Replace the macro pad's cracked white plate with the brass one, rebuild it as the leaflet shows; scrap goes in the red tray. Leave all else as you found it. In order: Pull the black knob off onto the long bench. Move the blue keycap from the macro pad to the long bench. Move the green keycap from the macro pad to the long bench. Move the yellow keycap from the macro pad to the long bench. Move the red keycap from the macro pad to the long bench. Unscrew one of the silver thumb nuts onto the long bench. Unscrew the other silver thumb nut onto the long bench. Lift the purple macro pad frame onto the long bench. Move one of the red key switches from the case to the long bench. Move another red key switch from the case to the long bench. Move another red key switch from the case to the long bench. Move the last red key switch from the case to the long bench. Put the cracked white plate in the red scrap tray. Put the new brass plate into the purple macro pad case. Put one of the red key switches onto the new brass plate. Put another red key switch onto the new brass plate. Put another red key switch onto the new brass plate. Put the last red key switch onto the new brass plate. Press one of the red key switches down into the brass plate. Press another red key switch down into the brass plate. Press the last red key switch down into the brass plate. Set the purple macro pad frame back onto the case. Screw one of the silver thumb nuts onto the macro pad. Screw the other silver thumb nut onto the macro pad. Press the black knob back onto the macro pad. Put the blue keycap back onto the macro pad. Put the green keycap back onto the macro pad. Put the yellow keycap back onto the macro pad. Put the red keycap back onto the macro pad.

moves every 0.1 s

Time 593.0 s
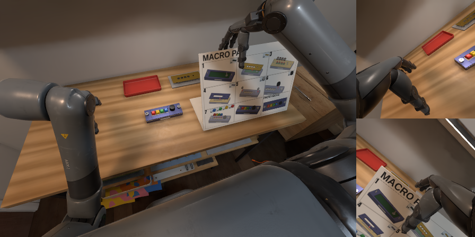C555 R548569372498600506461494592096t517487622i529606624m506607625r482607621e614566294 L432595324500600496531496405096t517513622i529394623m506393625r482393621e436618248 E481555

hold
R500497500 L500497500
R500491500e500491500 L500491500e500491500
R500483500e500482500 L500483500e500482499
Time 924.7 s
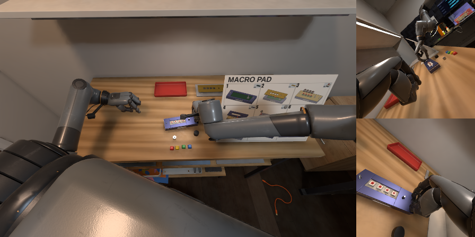C556 R523639351500600507496493600013t517533623i525566625m506558624r486543556e595552286 L452632354549587507414550492000t523456581i523453624m506456575r487459567e409610267 E522556

R499500499500525499500
R499500500500525500500i500498500e483509509
R499500500500524500500e482508509
R498500500500524499500m500499500e482509508
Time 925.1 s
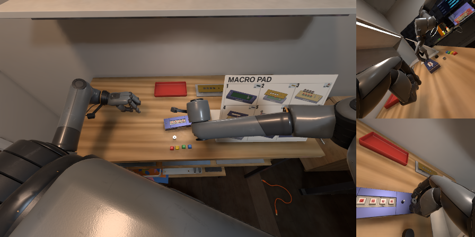C556 R523639351502600506533494594012t517533623i525564625m506558624r486543556e589556290 L452632354549587507414550492000t523456581i523453624m506456575r487459567e409610267 E522556

R498500500500524499500e481511507
R499500500500524500500e481511507
R499500500500525500500
R499500500500522500500
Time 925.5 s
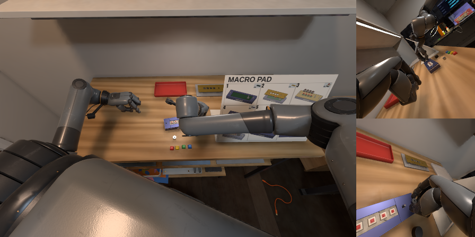C556 R523639350504600505564494576011t517533623i525563625m506558624r486543556e581561292 L452632354549587507414550492000t523456581i523453624m506456575r487459567e409610267 E522556

R499500500500517499500
R499500500500510499500
R500500500500504500500m500498499
hold
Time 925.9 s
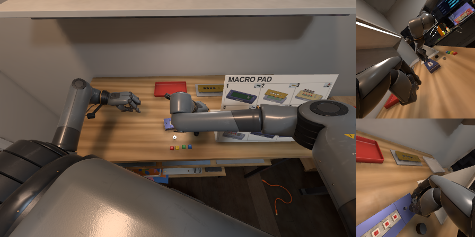C556 R523639350506600504576493564011t517533623i525563625m506558624r486543556e577563293 L452632354549587507414550492000t523456581i523453624m506456575r487459567e409610267 E522556

hold
hold
R500500501
R500500502t500502500i500496499m500498500r500497510
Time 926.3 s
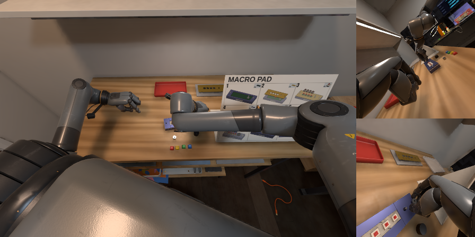C556 R523639350505600504576493564011t517533623i525563625m506557624r486543556e577563293 L452632354549587507414550492000t523456581i523453624m506456575r487459567e409610267 E522556

Rt500504501i499493500m500497501
Rt500502500m500497501
R500500500500495500500t500499500i500499500m500496501
R499501500500489500500t500505499i500497499m500499499
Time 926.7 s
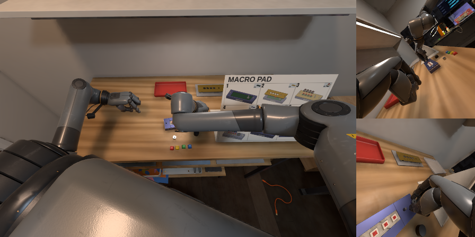C556 R523639351505600504573493568009t517532624i525560625m506554625r487540566e578563293 L452632354549587507414550492000t523456581i523453624m506456575r487459567e409610267 E522556

R499501499500483500500t501509498i500495498m500498498r500501499e511490498
R499501499500478500500t501514496i499493497m500497497r500500497
R500501499500476500500t501511497i499494498
R501500499499475500500t500508497r500500497
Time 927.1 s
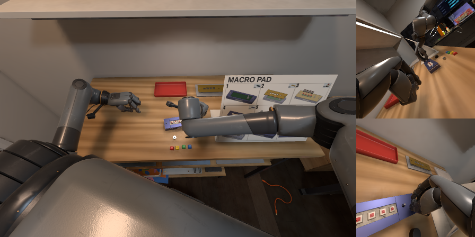C556 R523639351504600506552493585006t517535624i525560625m506555624r487540564e584559292 L452633354549587507414550492000t523456581i523453624m506456575r487459567e409610267 E522556

R501500500499475500500t500507498r500500497
R500501499500476501500m500497499e517488493
R500501499500476501500r500500497
R500501499500475500500
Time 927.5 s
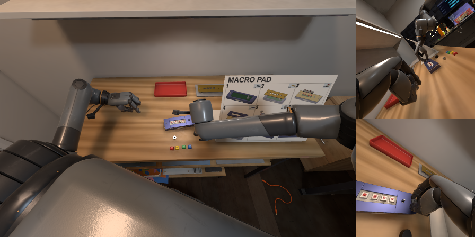C556 R522639351502600506513493599007t517534624i525560625m506555624r487540560e591555289 L452633354549587507414550492000t523456581i523453624m506456575r487459567e409610267 E522556

R501501499500475500500t501509498r500501497
R501501499500477500500t501510497i499493498m500496498
R500501499499481500500t501511497m500495498r500501498e508491495
R500501499499486501500t501508498i500494498m500496498e505492497 Le500501500
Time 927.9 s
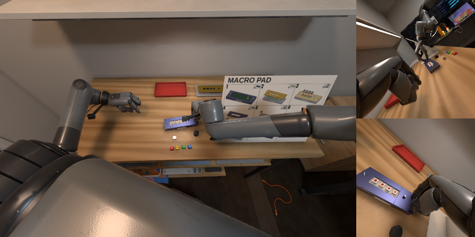C556 R522640351500600506482494598006t517535624i525560625m506555624r487541558e596552286 L452633354549587507414550492000t523456581i523453624m506456575r487459567e409610267 E522556

R500501499500493501500t500502499i500498499m500499499r500500501
R500501499500498500500t500499500i500501500m500501500
Rt500498500i500501500m500502500
Rt500498500i500502500m500502500
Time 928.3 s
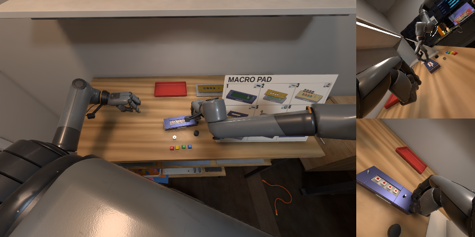C556 R522639351499600507477493597009t517534624i525561625m506556624r487541559e597550285 L452632354549587507414550492000t523456581i523453624m506456575r487459567e409610267 E522556

Rt500497500i500502500m500503500
Rt500496500i500504500m500504500
Rt500497500i500504500m500504500
Ri500504500m500504500
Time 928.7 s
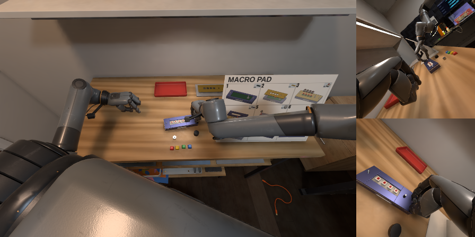C556 R522639351499600507477493597016t517530624i525564625m506561624r487541559e597550285 L452632354549587507414550492000t523456581i523453624m506456575r487459567e409610267 E522556

Ri500504500
R500500500500501500500t500499500m500501500
R500500500500506500500m500499500
R500501500500513500500t500499500
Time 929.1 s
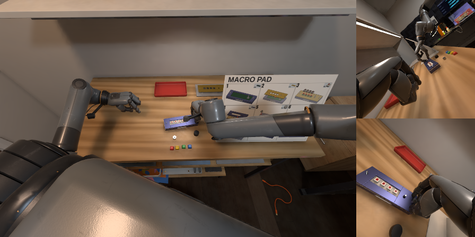C556 R522639351500600506484494598018t516530623i525567625m506562624r487541559e597550285 L452632354549587507414550492000t523456581i523453624m506456575r487459567e409610267 E522556

R500501501500521500500t500501500i500499500m500501500r500499508
R499500501500526500500t501505499i500497499m500499499r500499507e485509509
R499501501500529500500t501509498i500495499m500498499r500500503e482509510
R499500501500530499500t501510498i500495499m500496499r500500497e480511510
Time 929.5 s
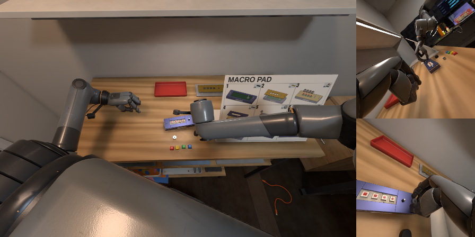C556 R523639351502600506522494597011t517535623i525564624m506561623r487540564e592555288 L452633354549587507414550492000t523456581i523453624m506456575r487459567e409610267 E522556

R499500500500530499500t501507498r500500497e479513509
R500499501500530499500t501506498i500497499m500497499r500500497e478513509
R500500502500530500500t501504499i500498500m500498500r500500497e478512508
R500500502500529500500t501497501i500502501m500502501
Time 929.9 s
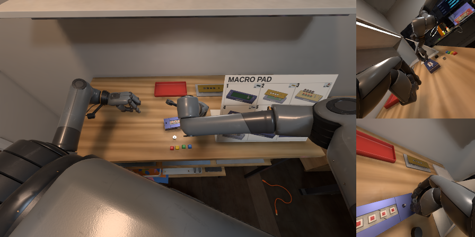C556 R523639351504600504561494579009t516535622i525562624m506559623r487540560e583560292 L452632354549587507414550492000t523456581i523453624m506456575r487459567e409610267 E522556

R500499501500523499500t501497501r500501500
R500500501500517499500r500501503
R500500501500509500500r500500504
R500500500500503500500t500498500i500499500m500502500r500500506
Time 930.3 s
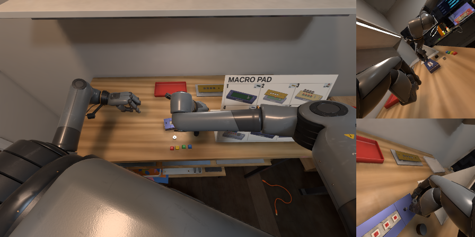C556 R523639350505600503576494564013t517532623i525564625m506561624r487541563e578564293 L452633354549587507414550492000t523456581i523453624m506456575r487459567e410610267 E522556

Rr500499505
hold
R500500500t500502500i500497500m500498500
Rt500504500i500495500m500496500
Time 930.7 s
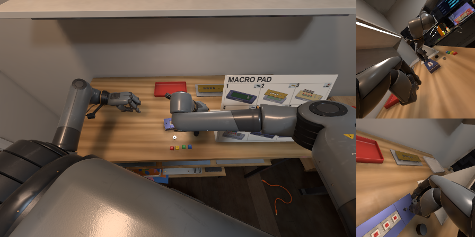C556 R523639350505600503576494564013t517532623i525562625m506562624r487540567e577564293 L452633354549587507414550492000t523456581i523453624m506456575r487459567e409610267 E522556

R500500500500499500500i500495500
R500500500500495500500t500504500i499494499m500496500
R500500499500490500500t500499500i500500499m500496500
R500501499500483500500t500501500i500498499m500501500
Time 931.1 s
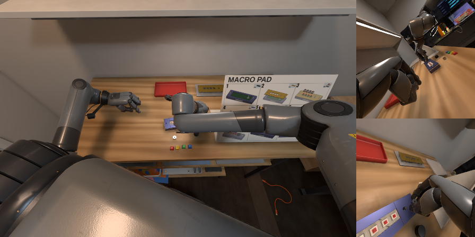C556 R523639351505600504569494572010t517533624i525561625m506558625r487540567e579563293 L452633354549587507414550492000t523456581i523453624m506456575r487459567e409610267 E522556

R500501499500478500500t500505499i500495499m500499499r500500499e516488496
R500501499500476500500t500509497i499493498m500498498r500500497e517487496
R501501499500475500500t500511497i499492498m500496498e518488494
R501501499500475500500r500500497e518490493
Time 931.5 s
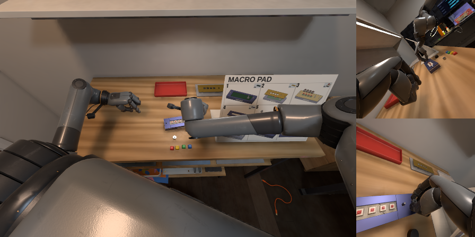C556 R523639351504600506543493590007t517535623i525559625m506558624r487540565e586558291 L452632354549587507414550492000t523456581i523453624m506456575r487459567e409610267 E522556

R501501499500476501500i499492498m500496499r500500497e518490492
R501501499499476501500r500500497e517491492
R501501499499475500500i499493498r500500497e516490492
R502501499500475500500e515490492
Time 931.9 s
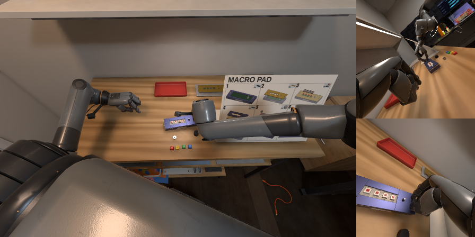C556 R522639351501600507504493600006t517535623i525559625m506557624r487540561e593553288 L452633354549587507414550492000t523456581i523453624m506456575r487459567e409610267 E522556

R502501499500476500500r500500497
R501501499500481500500
R501501499499486500500t500506498i500495498m500498499
Rt500502499i500498499m500499499r500500501
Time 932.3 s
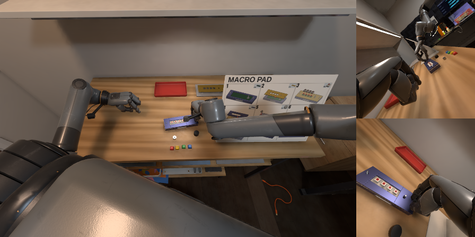C556 R522639351500600507478494597007t517536623i525560625m506558624r487540558e597550285 L452633354549587507414550492000t523456581i523453624m506456575r487459567e409610267 E522556

R501501499500498500500t500499500i500501500m500501500r500500502
Rt500498500i500501500m500501500
Rt500498500i500502500m500502500
Rt500497500i500502500m500502500
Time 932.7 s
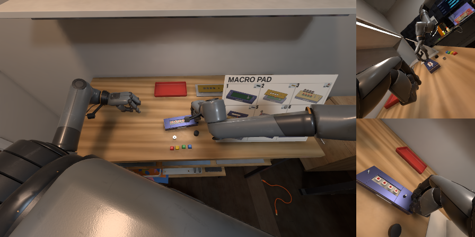C556 R522639351500600507477493597011t517533623i525562625m506560624r487540560e597550285 L452632354549587507414550492000t523456581i523453624m506456575r487459567e409610267 E522556

Ri500503500m500503500
hold
R501501501499501500500m500502500
R500501501500506500500i500502500
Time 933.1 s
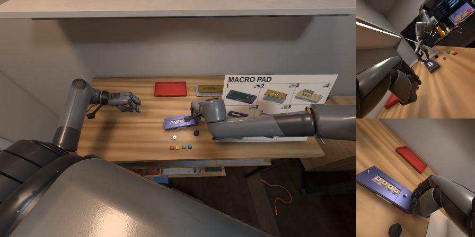C556 R522639351500600506478494597014t517532623i525563625m506562624r487540560e597550285 L452632354549587507414550492000t523456581i523453624m506456575r487459567e409610267 E522556

R500501501500513500500i500502500m500499500
R500500500500521500500m500499500e490507506
R499500501500527500500i500502501e485508509
R499500501500529500500e482511510
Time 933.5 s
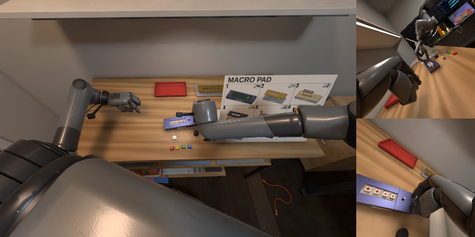C556 R522639351501600506506494600015t517532623i525564625m506562624r487540560e593554287 L452633354549587507414550492000t523456581i523453624m506456575r487459567e409610267 E522556

R499500500500529500500m500501500r500500501e482512509
R499501501500530499500e479513509
R500501501500530499500i500501500r500500501e478513509
R499501501500529500500e478513508
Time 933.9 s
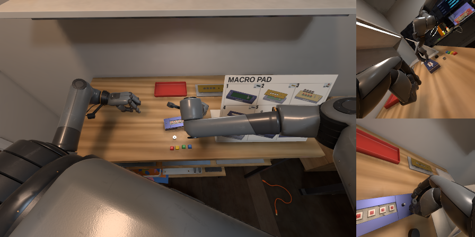C556 R523639351504600505553493585015t517532623i525564625m506562624r487540561e585558291 L452632354549587507414550492000t523456581i523453624m506456575r487459567e409610267 E522556

R499501501500528500500e478513507
R500501500499524499500i500502500
R500501500499517499500i500502500
R500501500500509500500
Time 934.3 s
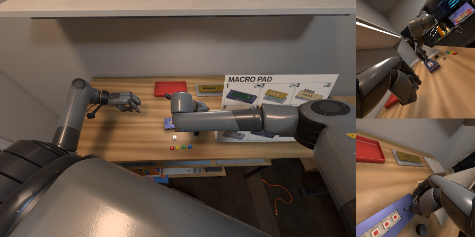C556 R523639350505600503575494566015t517532623i525564625m506562624r487540561e578563293 L452632354549587507414550492000t523456581i523453624m506456575r487459567e409610267 E522556

Ri500502500
hold
hold
R500500501
Rt499501500i500498500m500498500r500500505
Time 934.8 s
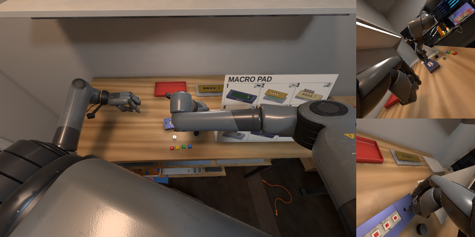C556 R523639351505600504577494564016t517531623i525566625m506562624r487540562e577563293 L452632354549587507414550492000t523456581i523453624m506456575r487459567e409610267 E522556

Rt499504500i500495500m500496500
R500500500500499500500m500496500
R500500500500495500500t500501500i500495500m500495500
R501500500500489500500t500498500i500495500m500500501
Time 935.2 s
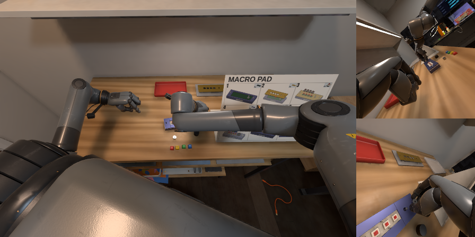C556 R523639351505600504573494568010t517533624i525561625m506559625r487540566e578563293 L452632354549587507414550492000t523456581i523453624m506456575r487459567e409610267 E522556

R501500499500483500500i499494500m500501500
R501500499500478500500t500503499i500499499m500499499e516488496
R500500498500476500500t501508498i500498498m500496498r500500499e517487495
R499500498500475500500t501511497i500496498m500494498r500500497e517488494
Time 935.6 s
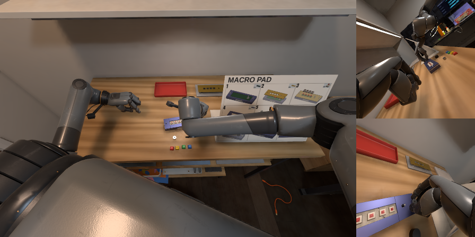C556 R523639351504600505548493588008t517534623i525560625m506557624r487540566e584559291 L452633354549587507414550492000t523456581i523453624m506456575r487459567e409610267 E522556

R500500499500475500500i500494498e518489493
R501500499500475500500r500500497e518490493
R501500499500476501500t500506498r500500497e518490492
R501499499500476501500t500507498
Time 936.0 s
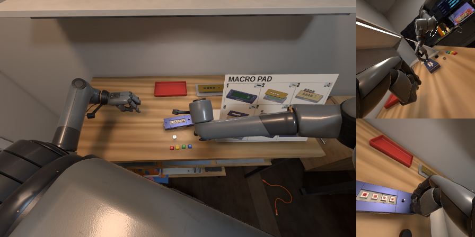C556 R522639351502600507513493599007t517535623i525560625m506556624r487540562e591554288 L452632354549587507414550492000t523456581i523453624m506456575r487459567e409610267 E522556

R501500499500475500500r500500497
R501500499500476500500r500500497
R501500500499481501500
R501500500499486501500t500506499i500495499
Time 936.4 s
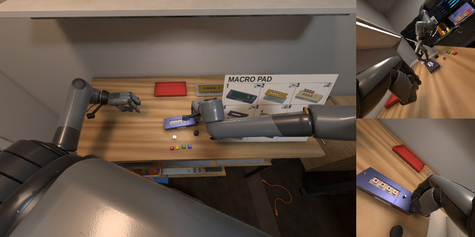C556 R522639351500600506481494598006t517535623i525560625m506556624r487540559e597551285 L452632354549587507414550492000t523456581i523453624m506456575r487459567e409610267 E522556

R500500500500493500500t500502500i500498500m500499500r500500501
Rt500499500i500501500m500501500
R500500500500500500500t500499500i500501500m500502500
Rt500498500i500502500m500502500
Rm500502500
Ri500502500
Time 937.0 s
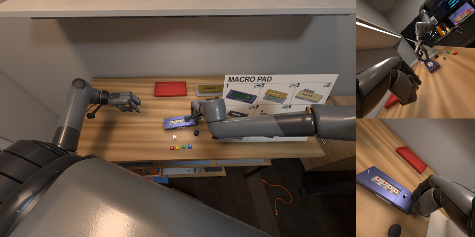C556 R522639351500600506478494597011t517533623i525562625m506559624r487540560e597551285 L452632354549587507414550492000t523456581i523453624m506456575r487459567e409610267 E522556

hold
Rt500501500
hold
R500500500500501500500
R500500500500506500500e497499502
R500500500500513500500i500500499e494502504
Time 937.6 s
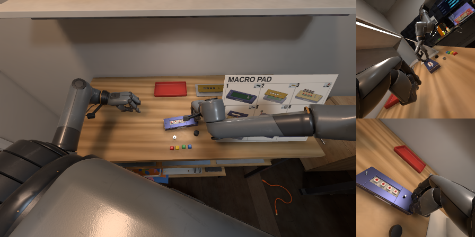C556 R522639351500600506481494598011t517533623i525563625m506559624r487540560e597551285 L452632354549587507414550492000t523456581i523453624m506456575r487459567e409610267 E522556

R500500500500520500500e490507506
R499500499500526500500e487511507
R499500500500529500500e483512509
R499500500500530500500i500500501e481512510
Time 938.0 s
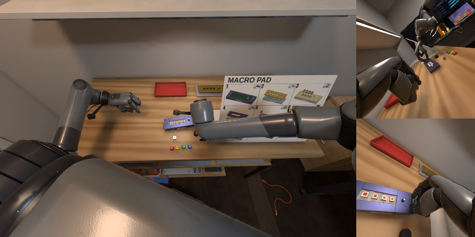C556 R523639351502600506522494597012t517533623i525563624m506560624r487540560e592555288 L452633354549587507414550492000t523456581i523453624m506456575r487459567e409610267 E522556

R500500500500530499500
R499499501500529499500t500500499
R499500501500529499500
R500500500500529500500e478511507
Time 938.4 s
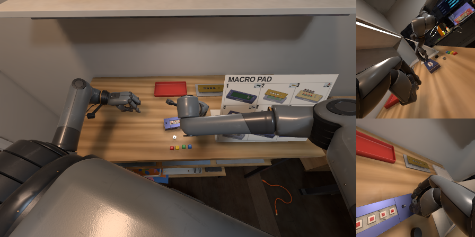C556 R523639351504600504561494579012t517533623i525563625m506560624r487540560e583560292 L452632354549587507414550492000t523456581i523453624m506456575r487459567e409610267 E522556

R500500500500524500500
R500500501500517499500
R500500500500509499500
Rt501501500
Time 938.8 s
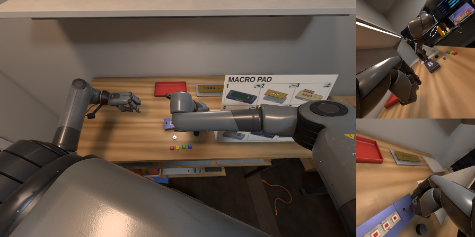C556 R523639350506600503577494564012t517533623i525563625m506560624r487540560e577564293 L452632354549587507414550492000t523456581i523453624m506456575r487459567e409610267 E522556

hold
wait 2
R499501500t500498501i500496500m500498501r500500507
Rt499497501i499494500m500496500
Ri499494500m500495500
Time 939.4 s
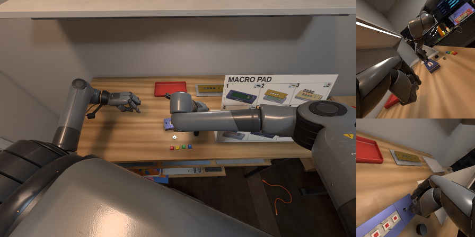C556 R523639350506600504577493564012t517531624i525560625m506558625r487540566e577564293 L452632354549587507414550492000t523456581i523453624m506456575r487459567e409610267 E522556

Rt499500500i500498499m500499499
Rt500505499i500497499m500498499r500500499
Rt501509498i500496498m500497498r500500497
Rt501511497i500494498m500495498
Rr500500497
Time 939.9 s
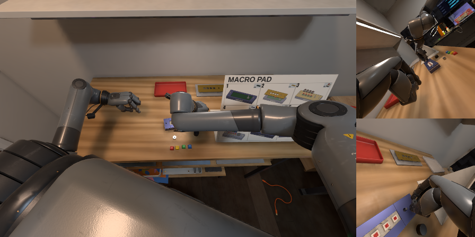C556 R523639350506600504577493564008t517534623i525559625m506557624r487540564e577564293 L452632354549587507414550492000t523456581i523453624m506456575r487459567e409610267 E522556

R500500500500499500500i499493498m500494498r500500497
R500500499500495500500m500495498
R500500500500489500500r500500497
R500500500500483500500t501507498r500500497
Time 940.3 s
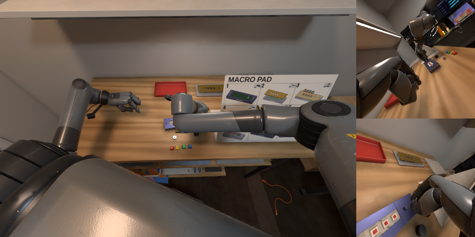C556 R523639350506600504573493568003t517536622i524557624m506554624r487540561e579563293 L452632354549587507414550492000t523456581i523453624m506456575r487459567e409610267 E522556

R500500499500478500500
R501500499500476501500r500501497e519487495
R501500499500476501500
R501500499499475500500
